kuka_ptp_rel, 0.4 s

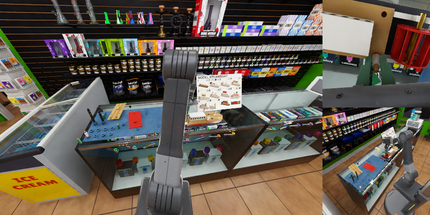R joints 8 35 79 0 66 -35, 565 -134 68, 0 0 -100, -47 88 -1, 12. Torso joints 480. Head 4 36. Camera -81 5 579, 81 6 -59, 7 -100 0

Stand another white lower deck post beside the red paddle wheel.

PTP_REL {A1 0.07, A2 -0.03, A3 -0.02, A4 0.03, A5 0.07, A6 -0.08}
GRIP(22.4)
